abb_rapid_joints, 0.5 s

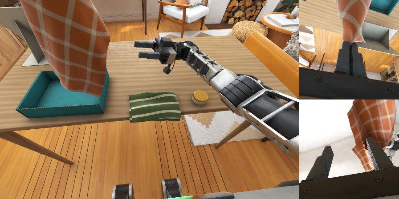R joints 56 11 -41 37 -37 89 -97, 543 -15 201, -19 95 23, -98 -19 0, 60. L joints 144 18 -93 53 110 -114 -141, 455 150 586, 38 2 -93, -3 100 1, 2. Torso joints 379. Base. Head -6 53. Camera 114 -7 464, 60 -6 -79, -10 -100 0
T_ROB_R: MoveAbsJ [56.1,11.1,-41.3,36.5,-37.1,89.3,-96.7], vmax, fine, tool0;
T_ROB_R: g_MoveTo 59.6;
T_ROB_L: MoveAbsJ [144.1,17.9,-93.4,52.6,110.4,-113.9,-140.7], vmax, fine, tool0;
T_ROB_L: g_MoveTo 2.4;
Set_torso [378.8];
Set_base [0.0,0.0,0.0];
Set_head [-5.7,52.6];

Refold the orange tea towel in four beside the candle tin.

T_ROB_R: MoveAbsJ [59.3,10.3,-46.7,46.7,-43.7,79.3,-88.5], vmax, fine, tool0;
T_ROB_L: MoveAbsJ [144.1,17.9,-93.4,52.6,110.4,-113.9,-140.8], vmax, fine, tool0;
T_ROB_L: g_MoveTo 0.2;
